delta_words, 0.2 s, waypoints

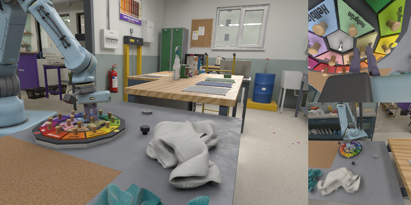R -216 216 659, 14 99 -4, 99 -14 -3, 14. Base. Camera 268, 1 23 97, 100 -3 0

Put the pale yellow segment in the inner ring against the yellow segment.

R down 2 tipaway 0 close 4 B500500500
